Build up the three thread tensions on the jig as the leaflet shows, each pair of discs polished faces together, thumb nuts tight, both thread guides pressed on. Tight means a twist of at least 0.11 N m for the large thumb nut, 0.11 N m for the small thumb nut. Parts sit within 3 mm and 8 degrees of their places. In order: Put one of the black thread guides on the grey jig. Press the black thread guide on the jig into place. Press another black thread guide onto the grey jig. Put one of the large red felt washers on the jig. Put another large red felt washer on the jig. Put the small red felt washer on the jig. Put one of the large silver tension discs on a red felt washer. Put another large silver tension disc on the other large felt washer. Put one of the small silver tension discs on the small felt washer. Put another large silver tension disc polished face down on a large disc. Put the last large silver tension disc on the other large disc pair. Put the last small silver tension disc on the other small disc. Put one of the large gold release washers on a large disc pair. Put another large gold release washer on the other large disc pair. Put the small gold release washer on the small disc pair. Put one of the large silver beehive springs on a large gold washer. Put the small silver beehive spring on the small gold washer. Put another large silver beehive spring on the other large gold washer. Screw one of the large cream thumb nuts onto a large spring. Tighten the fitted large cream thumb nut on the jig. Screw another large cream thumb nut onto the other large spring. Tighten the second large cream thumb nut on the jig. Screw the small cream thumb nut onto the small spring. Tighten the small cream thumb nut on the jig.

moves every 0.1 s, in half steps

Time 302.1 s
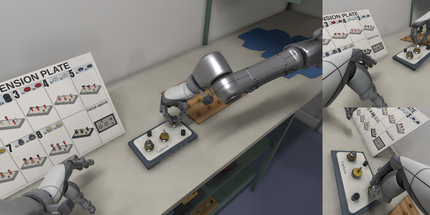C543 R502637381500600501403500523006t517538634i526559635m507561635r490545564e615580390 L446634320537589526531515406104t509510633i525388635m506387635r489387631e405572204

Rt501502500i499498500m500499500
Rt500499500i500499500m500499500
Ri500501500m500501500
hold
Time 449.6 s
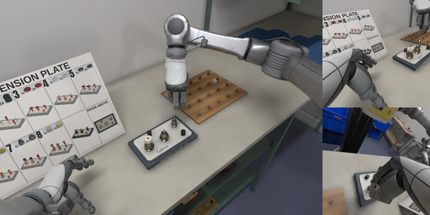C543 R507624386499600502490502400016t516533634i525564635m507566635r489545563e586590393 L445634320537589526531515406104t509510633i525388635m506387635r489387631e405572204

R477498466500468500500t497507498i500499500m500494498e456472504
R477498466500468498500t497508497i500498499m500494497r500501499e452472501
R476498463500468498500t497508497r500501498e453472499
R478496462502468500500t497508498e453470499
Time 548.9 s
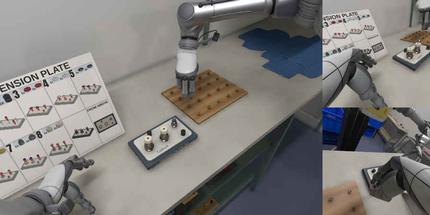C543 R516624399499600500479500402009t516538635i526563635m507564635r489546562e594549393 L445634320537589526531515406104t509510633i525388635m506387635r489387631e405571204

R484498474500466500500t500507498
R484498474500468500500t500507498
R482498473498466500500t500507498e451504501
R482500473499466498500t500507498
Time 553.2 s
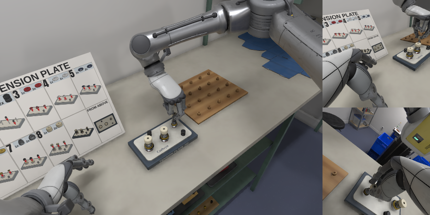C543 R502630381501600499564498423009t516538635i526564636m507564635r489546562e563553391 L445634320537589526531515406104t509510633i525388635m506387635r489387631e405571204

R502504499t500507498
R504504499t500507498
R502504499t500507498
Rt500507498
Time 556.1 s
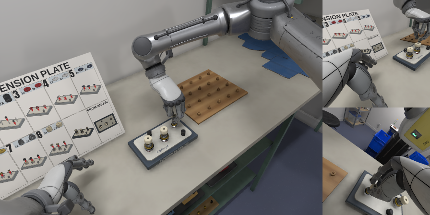C543 R502632381502600499556498417009t516538634i526564635m506564635r489546562e564555391 L445634320538589526531515406104t509510633i525388635m506387635r489387631e405571204

R502500499500536502500t499507498
R502502499500538502500t499507498
R504502499500540500500t499506498
R504500501500540500500t499507498e524498504
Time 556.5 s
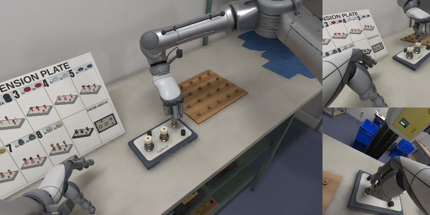C543 R503632381501600499533499406009t516538634i526564635m506563635r489546562e570554392 L445634320538589526531515406104t509510633i525388635m506387635r489387631e405571204

R504500501500540502500t499507498
R504500501500538502500t499507498
R504500501498538501500t499507498
R502498500498538500500t499507498e526494502
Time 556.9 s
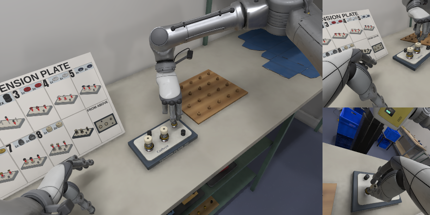C543 R503632381500600499509499400009t516538634i526564635m506563635r489546562e576553393 L445634320537589526531515406104t509510633i525388635m506387635r489387631e405571204

R502498500500540500500t499507498
R502500500500540500500t498507498i499496499
R502500500500538502500t498506498
R502500500500538502500t498506498
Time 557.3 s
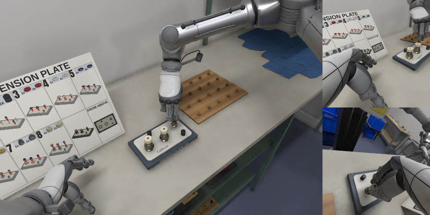C543 R503632381500600498478498403009t517539634i526564636m506564636r489546562e583551393 L446634320538589526531515406104t509510633i525388635m506387635r489387631e405571204

R504500499500538502500t498506498e530488497
R502500499500538500500t498506498
R502500499500538500500t498506498
R502500500502538500500t498506498
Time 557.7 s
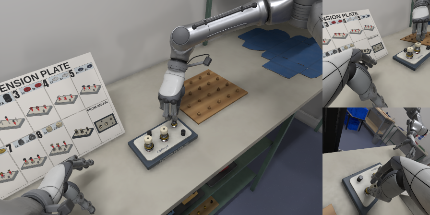C543 R503632381500600498452498412009t517538634i526564636m506563635r489546562e590548393 L445634320537589526531515406104t509510633i525388635m506387635r489387631e405572204

R502500500501538502500t498507498
R502498500500538502500t498506499e524482495
R502500500500538502500t498506499
R502500500500538500500t498506498
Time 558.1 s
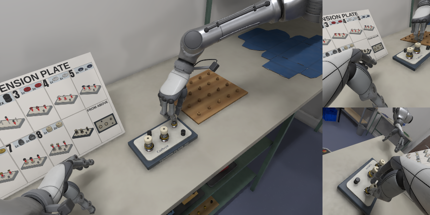C543 R503632381499600498430498429009t517539634i526564636m506564635r489546562e596544391 L446634320537589526531515406104t509510633i525388635m506387635r489387631e405571204

R502500500502538500500t497506498
R502500500502540500500t497506498
R502500500502540500500t497505499e505464489
R502502500500538500500t497506498
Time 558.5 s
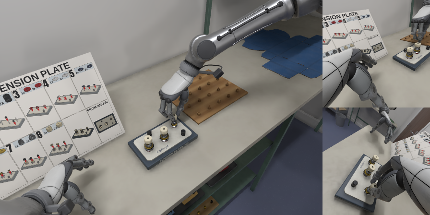C543 R503632381499600499413499451009t517539634i526565636m506563635r489546562e599538389 L446634320537589526531515406104t509510633i525388635m506387635r489387631e405571204

R502502500501538502500t497506498e482446481
R501502502502538500500t497506498i499495498
R501504494498532500500t497506498e484470488
R501502496500528500500t497506498e546552515
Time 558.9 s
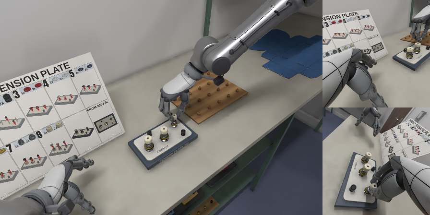C543 R503632381499600499403498475009t516538634i526563635m506563635r489546562e596528385 L445634319538589526531515406104t509510633i525388635m506387635r489387631e405572204

R503502503502528500500t497507498
R507500504501532502500t497509498i500499500m501499500
R504498499501534502500t497507498i499496499
R502500499502538500500t497506498
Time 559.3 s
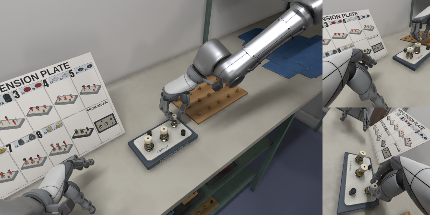C543 R503632381498600499400498496009t517538634i527564636m507564636r489546562e607541389 L446634320537589526531515406104t509510633i525388635m506387635r489387631e405571204

R502500499502538500500t497506498
R502500499500538502500t497506498m500496498
R502500499500540502500t497506498
R502500499500540500500t497506498
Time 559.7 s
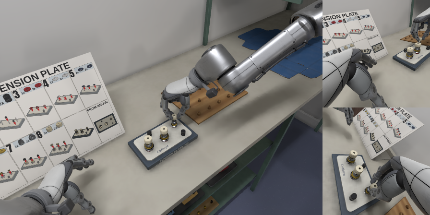C543 R503632381498600500403498524009t517538634i527564635m507563635r489546562e611550390 L445634320537589526531515406104t509510633i525388635m506387635r489387631e405571204

R502500499502538500500t497507498
R502498499502538500500t497506498
R502498499500538500500t497507498m499497499
R502500499500538500500t497506498
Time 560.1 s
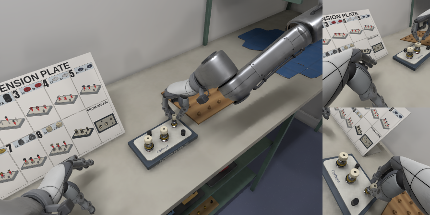C543 R503632381498600500413498550009t517538634i527564635m507563635r489546562e609554391 L445634320537589526531515406104t509510633i525388635m506387635r489387631e405571204

R502500499502538500500t497506498e470506507
R502500499502538500500t497506498
R502500500500538498500t497506498
R502500500500538498500t498506499m500498500
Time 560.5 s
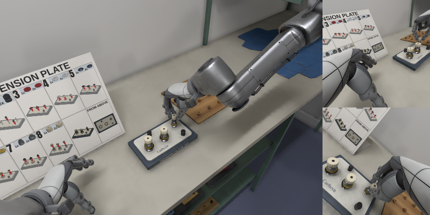C543 R503632381498600501430498572009t516538634i526564635m506563635r489546562e603555392 L445634320537589526531515406104t509510633i525388635m506387635r489387631e405572204

R504500501500538500500t498505499i499496499m501499500r500499501
R502500500500538500500t498506498
R502500499500538498500t498506498
R502500499500538498500t498507498m500498499
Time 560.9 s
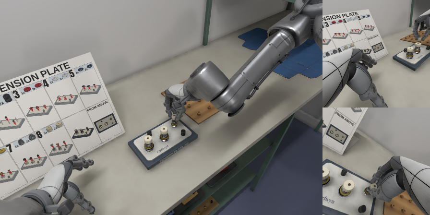C543 R503632381498600501453498588010t516537634i527564636m507563636r489545563e595557394 L445634320537589526531515406104t509510633i525388635m506387635r489387631e405572204

R502500499500538498500t498507498e450500503
R502500499500538500500t498506499
R502500499500538500500t498506498
R502500500500534498500t498505498i499497499m500499499r500500501
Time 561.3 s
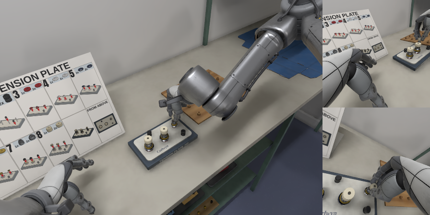C543 R503632381499600501478498598010t516537635i527564636m507563635r489545563e587557394 L445634320538589526531515406104t509510633i525388635m506387635r489387631e405572204

R502500500500526498500t498505498
R502500499502516499500t498506498
R504500499502508500500t498507499
Rt498507498i499496499
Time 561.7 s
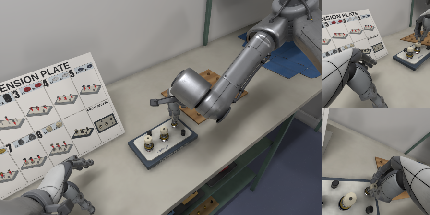C543 R503633381499600502492498600010t516537634i527564635m507563635r489545564e582558394 L445634320538589526531515406104t509510633i525388635m506387635r489387631e405572204

Rt498506499
Rt498507498r500500499
Rt499503499i499498499
Rt500500499i500501500m500499500r500500501
Rt500499500m500501500r500500501
Ri500501500
Rt500499500i500501500m500502500
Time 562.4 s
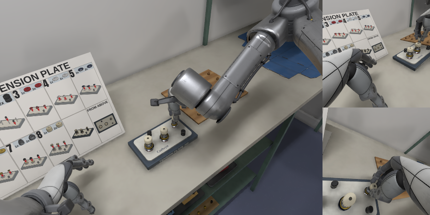C543 R503633381499600502492498600012t516536634i527565636m507564635r489545564e582558394 L445634320538589526531515406104t509510633i525388635m506387635r489387631e405572204

Rt500499500i500501500m500502500
Rt499495500i500505500m500505500
Rt499493500i499508500m500508500r500499503
Ri499506500r500499505
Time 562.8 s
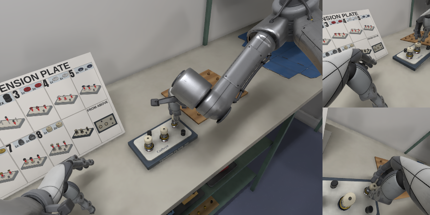C543 R504633381499600502492498600024t515530634i526572636m507570635r489545566e582558394 L445634320537589526531515406104t509510633i525388635m506387635r489387631e405572204

Rr500499505
Rt500499500r500499504
hold
R500500500498496500500
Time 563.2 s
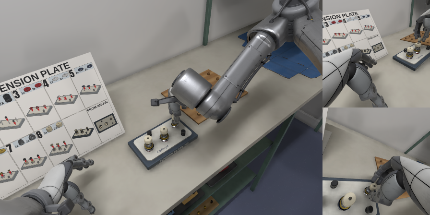C543 R503633381499600502492498600028t515528634i526573636m507573635r489543571e582558394 L445634320537589526531515406104t509510633i525388635m506387635r489387631e405572204

R498502500497488497500r500500501
R498502500497476497500
R500500498499464498500e531494501
R500498498500446500500
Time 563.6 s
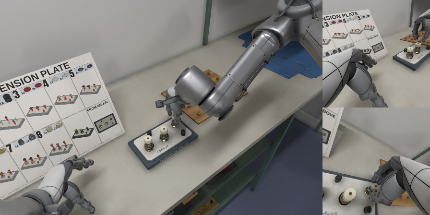C543 R503633381502600501472500596028t515528634i526573636m507573635r489543571e586557394 L445634320538589526531515406104t509510633i525388635m506387635r489387631e405571204

R502498499500428502500
R504500499500416502500e586490492
R504498501500412502500
R502496500500410502500
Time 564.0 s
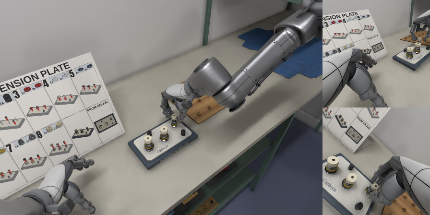C543 R503633381502600502423500564028t515528634i526573636m507573635r489543571e601555393 L446634320537589526531515406104t509510633i525388635m506387635r489387631e405572204

R502496500498410501500
R502498499498410501500e534464487
R502498499498412501500
R502496500498420501500
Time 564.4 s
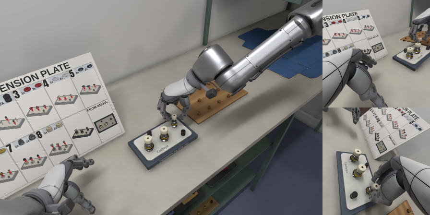C543 R503634381501600502400501506028t515528634i526573636m507573635r489543571e608548390 L446634320537589526531515406104t509510633i525388635m506387635r489387631e405571204

R500496500498438501500
R500494502500450502500
R500496500500454500500e456458494
R500496500500448500500e478514507
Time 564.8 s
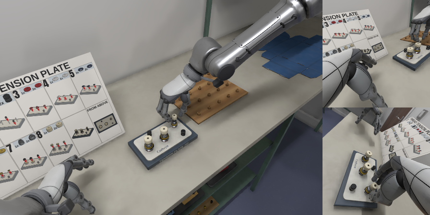C543 R503633381499600502405500469028t515528634i526573636m507573635r489543571e602536388 L445634320538589526531515406104t509510633i525388635m506387635r489387631e405571204

R501498496500438498500
R503498497498428500500
R501498494498420500500
R501498494498414500500
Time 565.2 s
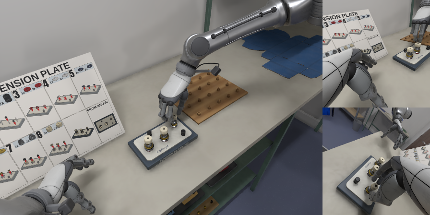C543 R503633381498600502428500431028t515528634i526573636m507573635r489543571e598547392 L446634320537589526531515406104t509510633i525388635m506387635r489387631e405571204

R499498496499410498500e425542515
R501498496499410498500
R501498496499410498500
R502500499501412496500e414526500
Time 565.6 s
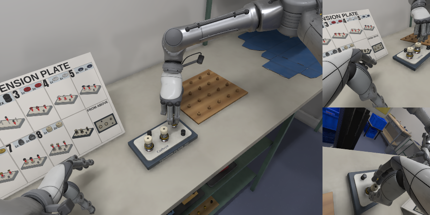C543 R503633381497600500483499401028t515528634i526573636m507573635r489543571e585555394 L445634320537589526531515406104t509510633i525388635m506387635r489387631e405571204

R500500498501412496500
R500498498501412496500e415514492
R500496498502410499500e420506489
R500496498502416499500e427496487
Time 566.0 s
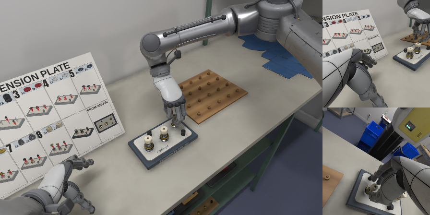C543 R503633381498600499545500410028t515528634i526573636m507573635r489543571e570557393 L445634320537589526531515406104t509510633i525388635m506387635r489387631e405571204

R502500499503434497500
R502498499503456497500
R502500499502478499500
R502498500
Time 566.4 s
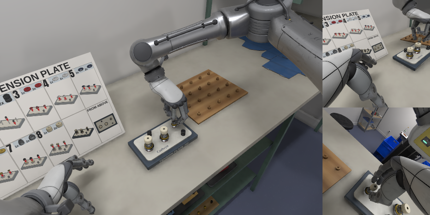C543 R503633380499600499572500431028t515528634i526573636m507573635r489543571e563557392 L445634320538589526531515406104t509510633i525388635m506387635r489387631e405571204

hold
hold
Rt501503500i500496500m500498500
Rt501506500i500494500m500495500
Ri500494500
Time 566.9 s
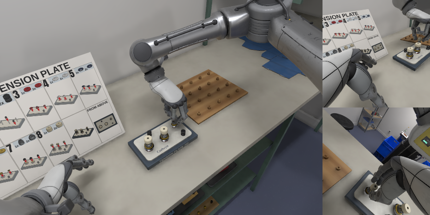C543 R503633381499600499572500431021t516532634i526569636m507570635r489543571e563557391 L445634320538589526531515406104t509510633i525388635m506387635r489387631e405571204

Rt501505500i500493500m500495500
Rt501504500i500493500m500495500
Rt501504500i500493499m500495500
Rt500499500i499498499m500495500
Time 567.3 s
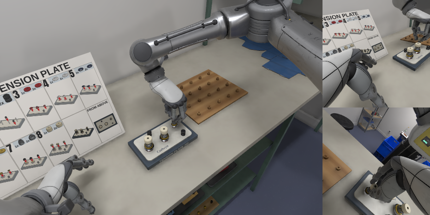C543 R503633381499600499572500431012t516535635i527563636m507564635r489543571e563557391 L445634320538589526531515406104t509510633i525388635m506387635r489387631e405571204

Rt500499500i499499499m500495500
Rm500498500
Rt501507499i499495499m500499499r500500499
R502498500500502500500t501508498m499498498r500500497
R502498500500514500500
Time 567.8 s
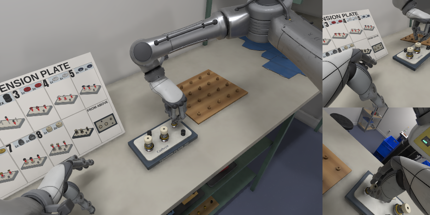C543 R503633381499600499571500430011t516536635i526563636m507563635r489543569e563557392 L445634320538589526531515406104t509510633i525388635m506387635r489387631e405571204

R502498499500528500500t500506499r500500497e506498501
R504498499500540500500i499495498m500498499r500500497
R502498499500548500500
R502500499500554500500t500506498r500501498
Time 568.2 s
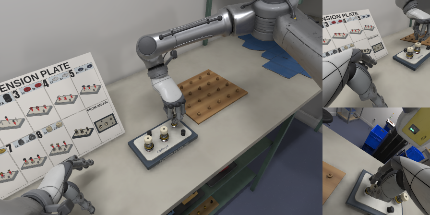C543 R503633381500600500547500412010t516536635i526563636m507562635r489543566e567556392 L445634320537589526531515406104t509510633i525388635m506387635r489387631e405571204

R502498499500556502500t500507498r500501498e534496506
R504498499500554502500t500507497i499495498m500498499r500501498
R504498499500554502500t500508497r500501498
R502498499498554501500t500508498i499495499r500501498
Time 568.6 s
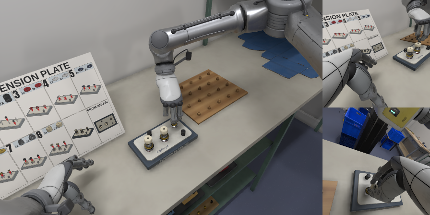C543 R503633381499600500510501400010t516536634i526562635m507562635r489545564e576555393 L445634320538589526531515406104t509510633i525388635m506387635r489387631e405571204

R504498499498554501500t500508498r500501498e543492502
R504498499500554502500t500508498
R502498499500554500500t500508498
R502498499500554500500t500508498i499495498e539486499
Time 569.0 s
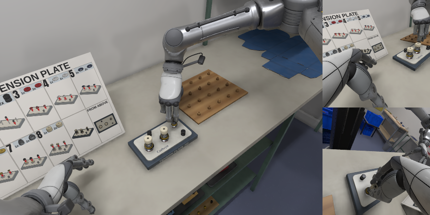C543 R503633381499600500476500403010t516536634i526562636m507562635r489546562e585553394 L445634320538589526531515406104t509510633i525388635m506387635r489387631e405571204

R502498499500554502500t500508498
R502498499500554502500t500508498m500498500
R502500499500554502500t500508498
R502498499501554502500t500508498e533474491
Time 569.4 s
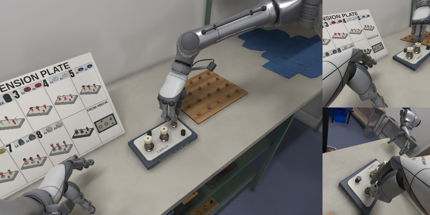C543 R502633381499600500437500423010t516536634i526562636m507562635r489546562e594549393 L446634320538589526531515406104t509510633i525388635m506387635r489387631e405571204

R502498499502554500500t499508498
R502498500502554500500t499507498
R502500499502554500500t499507498i499494498
R504500499501554502500t499507498e506450483
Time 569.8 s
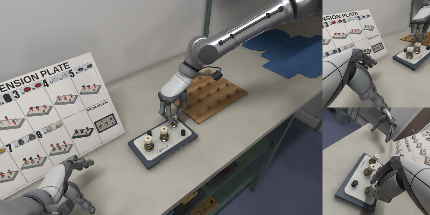C543 R502633381500600501412501453010t516537634i526562636m507562635r489546562e599542390 L445634320538589526531515406104t509510633i525388635m506387635r489387631e405571204

R504500501501552502500t499507498
R504498499500548500500t499507498e501468488
R503498497500544500500t499507498i498494498
R503500497500546502500t499507498
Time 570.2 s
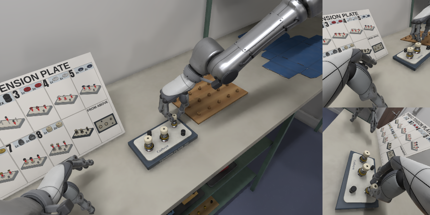C543 R502633381501600501402501481010t516536634i526562636m507562636r489546562e601535388 L445634320538589526531515406104t509510633i525388635m506387635r489387631e405571204

R505500497501550502500t499507498
R504500499501554502500t499507498
R500500498502556500500t499507498
R500500498502556500500t499507498
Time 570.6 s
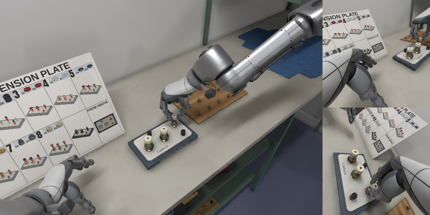C543 R503633381501600501402501518010t516537634i526562636m507563636r489546562e608547390 L446634320537589526531515406104t509510633i525388635m506387635r489387631e405571204

R500500498501554502500t499507498
R502498499501554502500t499507498
R502498499502554500500t499507498e469516509
R500498500502554499500t498507498
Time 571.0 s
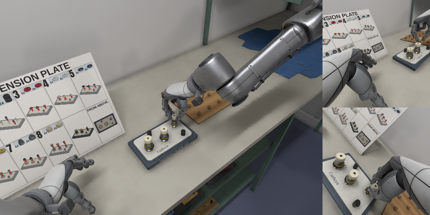C543 R503633381500600501419500558010t516537634i526562636m507563636r489546562e606553391 L445634320537589526531515406104t509510633i525388635m506387635r489387631e405571204

R500498500500554498500t498507498m500497498
R500498500500554498500t498507498
R502498500502554499500t498507498
R502496500502556499500t498507498e439504506
